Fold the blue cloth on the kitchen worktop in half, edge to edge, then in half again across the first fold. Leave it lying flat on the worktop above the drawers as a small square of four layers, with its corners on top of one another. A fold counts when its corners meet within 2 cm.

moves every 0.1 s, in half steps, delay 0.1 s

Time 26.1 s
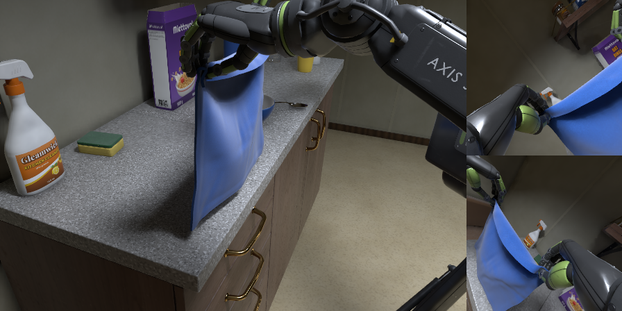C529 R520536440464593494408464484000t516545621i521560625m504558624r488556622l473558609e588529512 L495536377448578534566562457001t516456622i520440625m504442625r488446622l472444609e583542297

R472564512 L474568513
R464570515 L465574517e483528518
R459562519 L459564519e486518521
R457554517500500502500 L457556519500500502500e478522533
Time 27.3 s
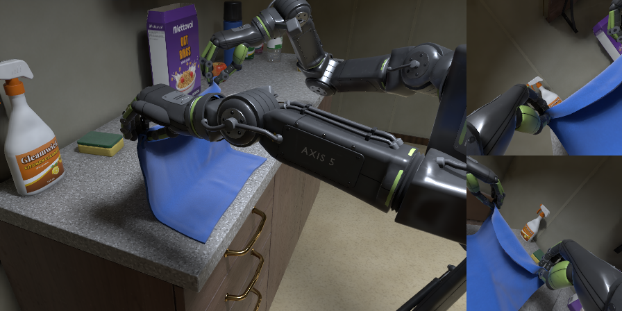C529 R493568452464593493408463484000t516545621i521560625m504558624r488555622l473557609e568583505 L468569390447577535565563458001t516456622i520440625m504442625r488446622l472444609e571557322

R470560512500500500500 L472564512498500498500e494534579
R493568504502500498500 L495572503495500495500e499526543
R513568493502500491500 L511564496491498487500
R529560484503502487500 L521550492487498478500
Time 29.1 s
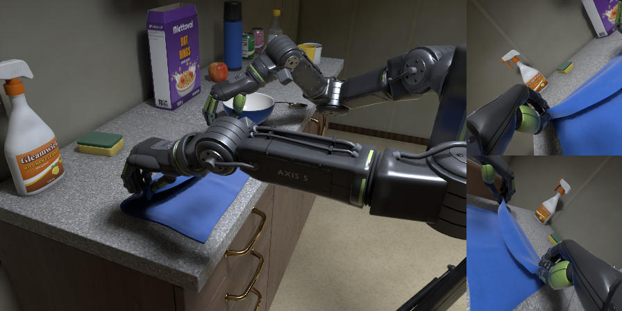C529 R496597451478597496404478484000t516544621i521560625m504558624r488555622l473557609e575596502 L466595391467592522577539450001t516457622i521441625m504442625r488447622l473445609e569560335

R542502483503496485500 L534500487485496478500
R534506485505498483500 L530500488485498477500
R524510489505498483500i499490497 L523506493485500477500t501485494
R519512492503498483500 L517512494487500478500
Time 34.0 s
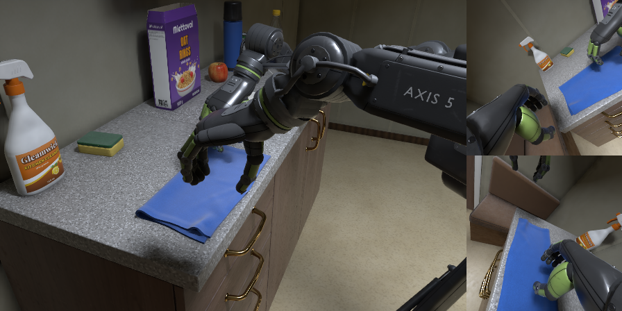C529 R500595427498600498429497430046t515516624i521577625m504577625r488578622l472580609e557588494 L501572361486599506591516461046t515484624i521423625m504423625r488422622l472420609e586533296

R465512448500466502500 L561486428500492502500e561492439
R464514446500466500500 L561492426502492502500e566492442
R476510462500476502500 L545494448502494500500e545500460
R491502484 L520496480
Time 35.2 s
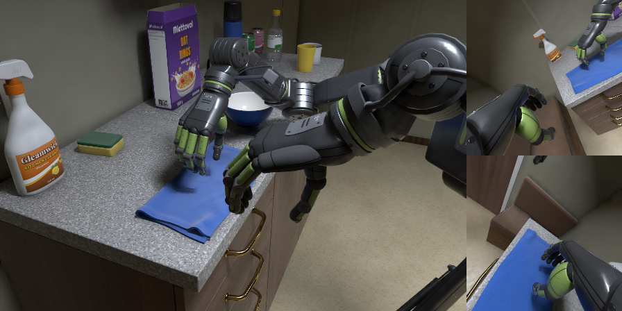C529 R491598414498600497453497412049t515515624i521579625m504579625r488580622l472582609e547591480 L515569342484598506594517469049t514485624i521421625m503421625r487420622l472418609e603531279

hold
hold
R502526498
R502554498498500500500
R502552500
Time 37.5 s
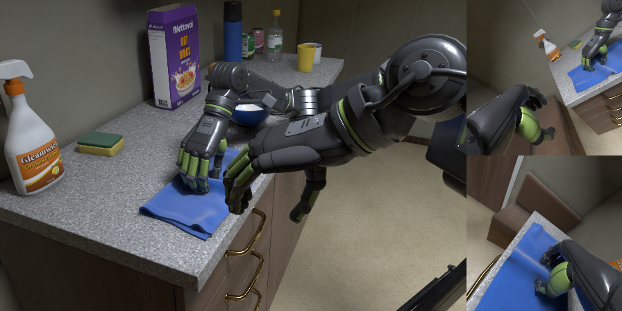C529 R491611413498600497453497412032t514522624i521570626m504570626r488570622l472571609e551596481 L515569342484598506594517469049t514485624i521421625m503421625r487420622l472418609e602532279

R504504499i500495500r500495500l500495500
Rt501504500i500494500m500494500r500495500l500494500
Rt501505500i500494500m500494500r500495500l500495500
Rt501506500i500494500m500494500r500495500l501494500
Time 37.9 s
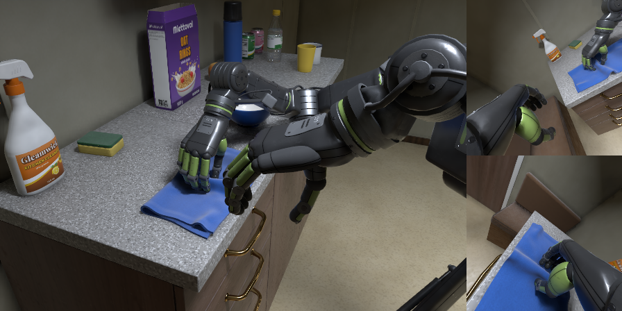C529 R491611414498600497453496412026t514523624i521565626m504565626r488565622l472566609e551596482 L515569342484598506594517469049t514485624i521421625m503421625r487420622l472418609e602532279

Rt501506500i500493500m500494500r500495500l501494500
Rt501506500i500493500m500494500r500495500l500495500
Rt500507500i500493500m500494500r500495500l500495500
Rt500507499i500492499m500494499r500494500l500495500
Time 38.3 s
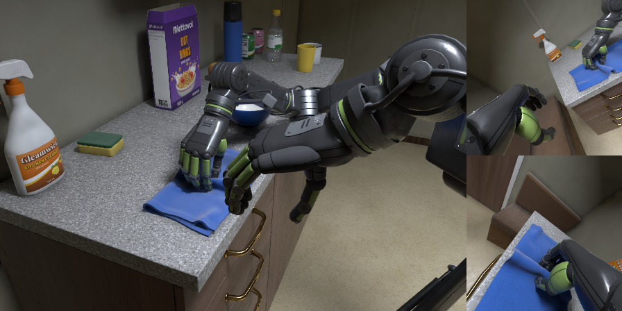C529 R491611413498600497453496412015t515527625i521557626m504558626r487558622l473559609e551596482 L515569342484598506594517469049t514485624i521421625m503421625r487420622l472418609e602532279

Rt500508499i500492498m500494499r500494500l500495500
Rt500504499i500492498m500494499r500494500l500494500
Ri500495498m500494499r500494500l500495500
Ri499498499m500494499
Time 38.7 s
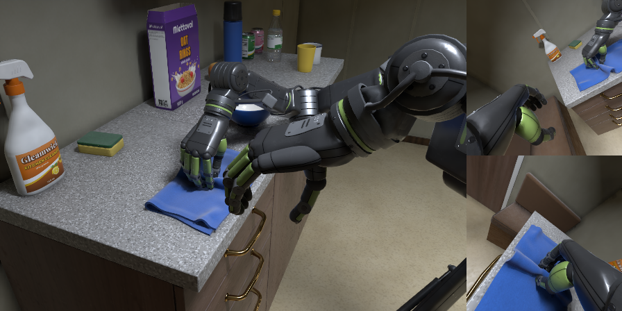C529 R491611413498600497453496412008t514529625i522552626m504553626r487551622l472553609e551596482 L515569342484598506594517469049t514485624i521421625m503421625r487420622l472418609e602532279

Rt501513497i499494498m500497498
Rt502522494i498490496m501496497
R502484500t503528491i499486494m501494496
R500454498
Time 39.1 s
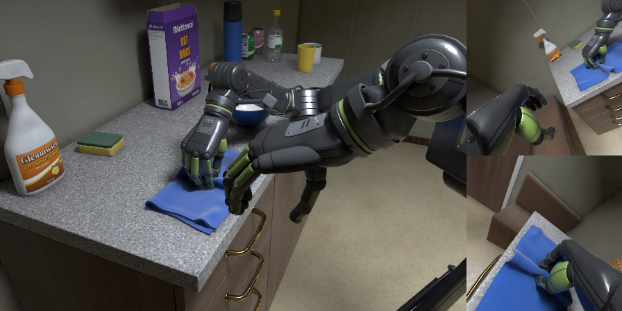C529 R491611413498600497453496412007t514529625i521551626m504551626r487548622l472549609e551596482 L515569342484598506594517469049t514485624i521421625m503421625r487420622l472418609e602532279

R499430494
R498418492
R498414490t502526491i495488495
R495416487
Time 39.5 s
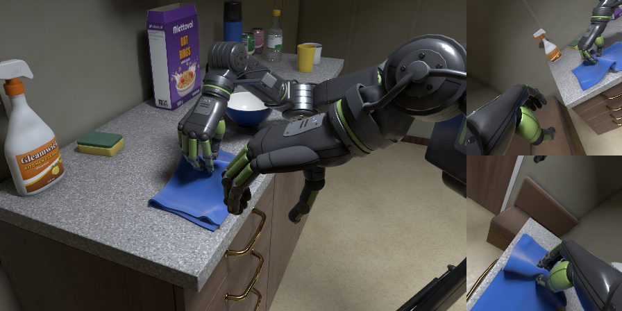C529 R490598413499600497453497412004t515531625i525550625m504552626r487548622l472549609e546590479 L515569342484599506594517469049t514485624i521421625m503421625r487420622l472418609e602532279

R490420480
R484424471i498486494m500492497
R477430460
R472440451t503526491i498485494
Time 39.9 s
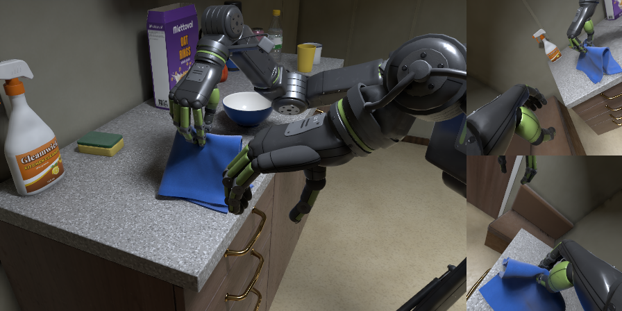C529 R487581408499600497453497412004t514532625i521551626m504552626r487548622l472549609e538581471 L515569342484599506594517469049t514485624i521421625m503421625r487420622l472418609e602531279

R468448445m501492496
R466452442
R472464453t505527490i501485494m501492496
R489482476
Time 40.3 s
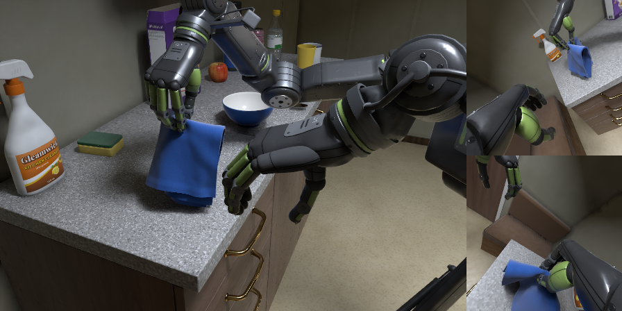C529 R479569397499600497454497411004t512531625i517550625m504551626r487547622l472549609e531571457 L515569342484599506594517469049t514485624i521421625m503421625r487420622l472418609e603531279

hold
hold
hold
hold
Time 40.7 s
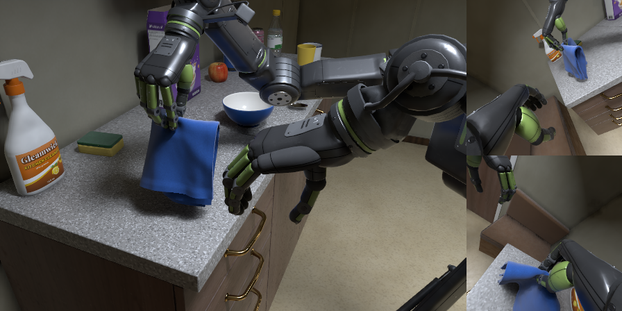C529 R478567394499600497453497412004t513531625i519550625m504551626r487547622l472549609e530569454 L515569342484598506594517469049t514485624i521421625m503421625r488420622l472418609e603531279

hold
hold
hold
hold
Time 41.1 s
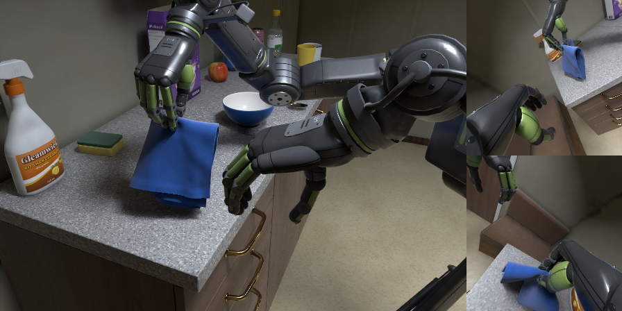C529 R478568394499600497453497412004t513531625i519550625m504551626r487547622l472549609e530569454 L515569342484598506594517469049t514485624i521421625m503421625r487420622l472418609e603531279

hold
hold
hold
hold
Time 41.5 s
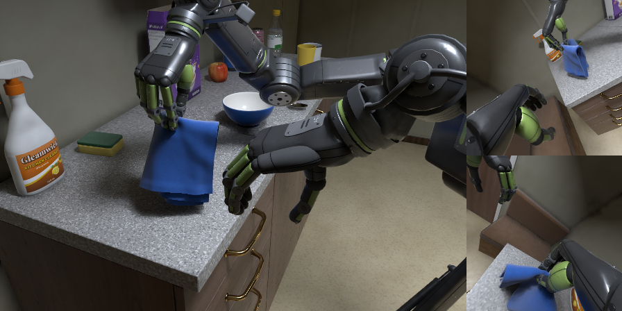C529 R478568394499600497453497412004t513531625i519550625m504551626r487547622l472549609e530569454 L515569342484598506594517469049t514485624i521421625m503421625r487420622l472418609e603531279

hold
hold
hold
hold
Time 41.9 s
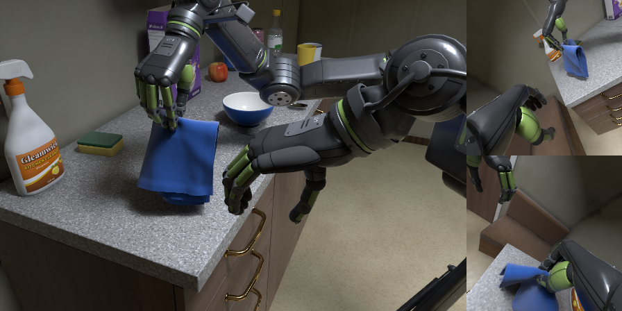C529 R478568394499600497453497412004t513531625i519550625m504551626r487547622l472549609e530569454 L515569342484598506594517469049t514485624i521421625m503421625r487420622l472418609e603531279

hold
hold
hold
hold
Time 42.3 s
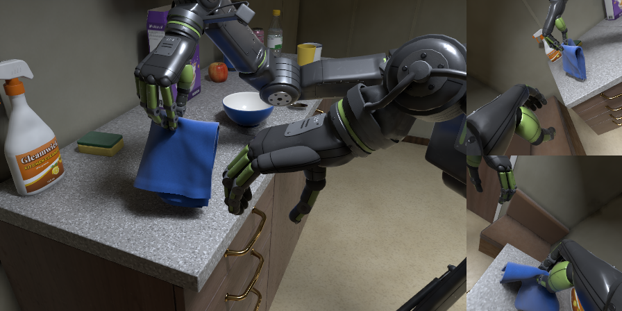C529 R478568394499600497453497412004t513531625i519550625m504551626r487547622l472549609e530569454 L515569342484598506594517469049t514485624i521421625m503421625r487420622l472418609e603531279

hold
hold
hold
hold
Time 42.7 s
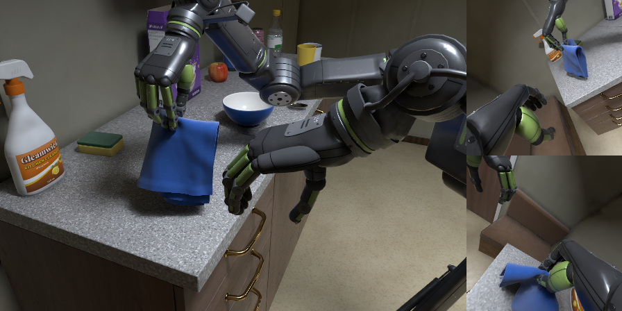C529 R478568394499600497453497412004t513531625i519550625m504551626r487547622l472549609e530569454 L515569342484598506594517469049t514485624i521421625m503421625r487420622l472418609e603531279

hold
hold
hold
hold
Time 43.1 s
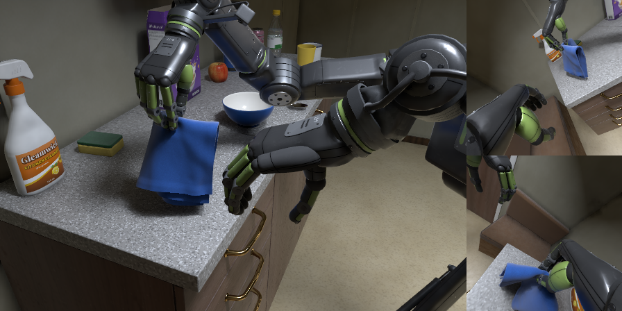C529 R478568394499600497453497412004t513531625i519550625m504551626r487547622l472549609e530569454 L515569342484598506594517469049t514485624i521421625m503421625r487420622l472418609e603531279

hold
hold
hold
hold
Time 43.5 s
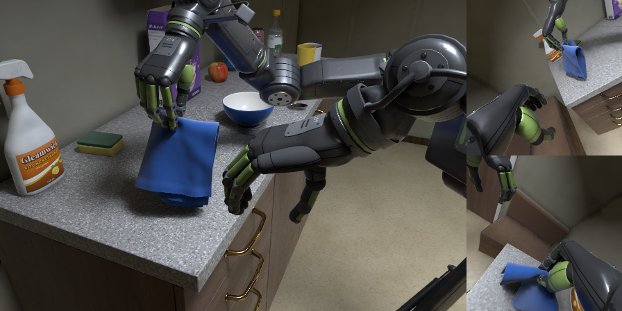C529 R478568394499600497453497412004t513531625i519550625m504551626r487547622l472549609e530569454 L515569342484598506594517469049t514485624i521421625m503421625r487420622l472418609e603531279

hold
R510512520502496500500
R519528541504492499500
R522534549
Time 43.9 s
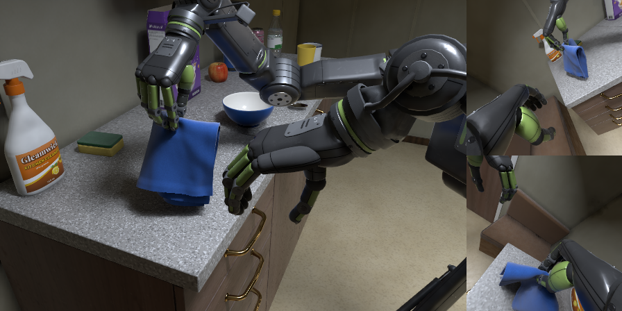C529 R478569395499600497455497411004t513531625i519550625m504551626r487547622l472549609e530570455 L515569342484598506594517469049t514485624i521421625m503421625r487420622l472418609e603531279

R524532550
R524532550
R524532548
R524532546498500500500
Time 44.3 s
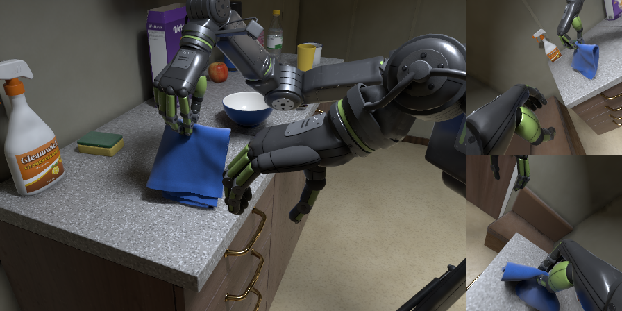C529 R483577406499600498456498410004t513531625i519550625m504551626r487547622l472549609e535577466 L515569342484598506594517469049t514485624i521421625m503421625r487420622l472418609e603531279

R524532546
R522530549
R524526550
R525522552498500500500
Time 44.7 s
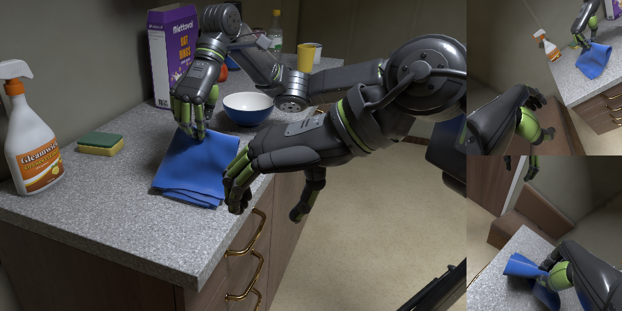C529 R488584417498600497456497410004t513531625i519550625m504551626r487547622l472549609e542583477 L515569342484598506594517469049t514485624i521421625m503421625r487420622l472418609e603532279

R525516554
R527514554
R527516554
R525520552
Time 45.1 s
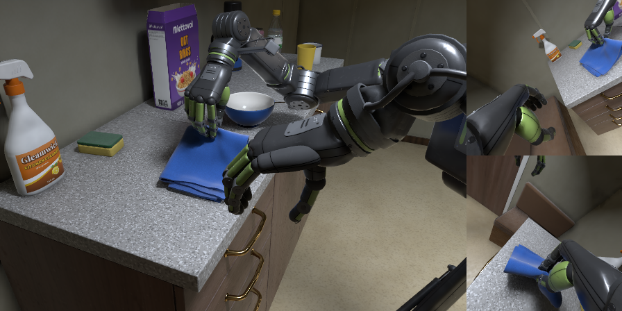C529 R493589429498600496456495410004t513531625i519550625m504551626r487547622l472549609e551585489 L515569342484598506594517469049t514485624i521421625m503421625r487420622l472418609e603532279

R524524550498500500500
R524530546
R521536545
R521540541
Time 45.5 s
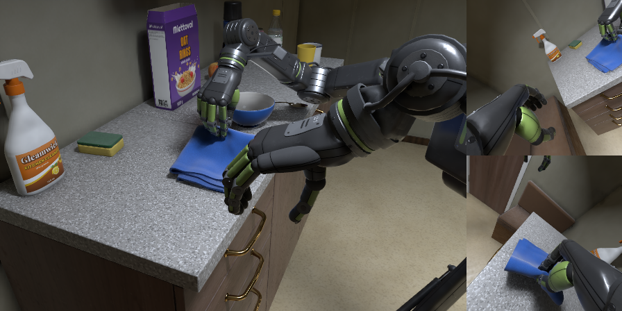C529 R498595440497600495456494410004t513531625i519550625m504551626r487547622l472549609e562586499 L515569342484598506594517469049t514485624i521421625m503421625r488420622l472418609e603532279

R521542541500498500500
R520542539
R517540535498500500500
R513524522
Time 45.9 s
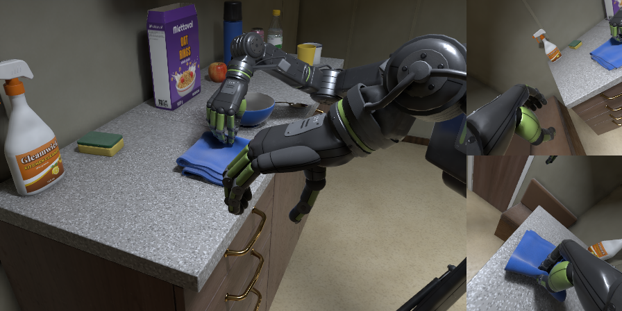C529 R502604450497600494457494410004t513531625i519550625m504551626r487547622l472549609e572590504 L515569342484598506594517469049t514485624i521421625m503421625r488420622l472418609e603532279

hold
R502498500
R502498498502500500500
hold
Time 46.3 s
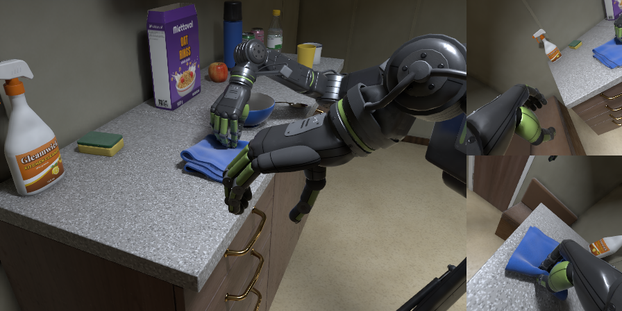C529 R503608453497600493457493410004t513531625i519550625m504551626r487547622l472549609e575592504 L515569342484598506594517469049t514485624i521421625m503421625r487420622l472418609e602532279

R502490498
R500458490500502500500
R496424480500504500500
R492408471500504500500
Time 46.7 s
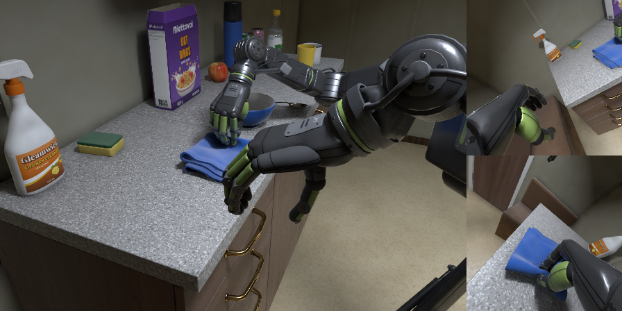C529 R503604452497600494456493410004t513531625i519550625m504551626r487547622l472549609e573590505 L515569342484599506594517469049t514485624i521421625m503421625r488420622l472418609e602532279

R488410464500504500500e451448492
R483422457e444464475
R477434449500502500500e439480461
R472440440e429490443
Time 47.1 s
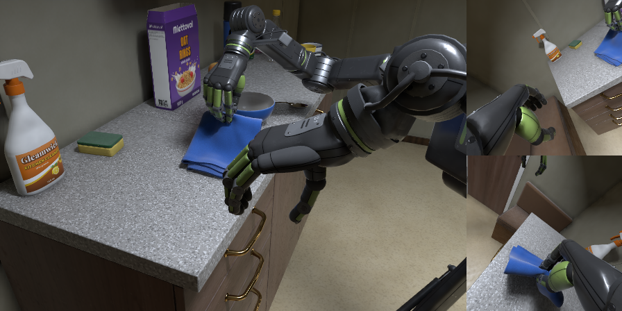C529 R500586444497600494454494411004t513531625i519550625m504551626r487547622l472549609e562579502 L515569342484598506594517469049t514485624i521421625m503421625r488420622l472418609e602532279

R468446431500502502500
R464450426502502502500
R462456422
R459462421
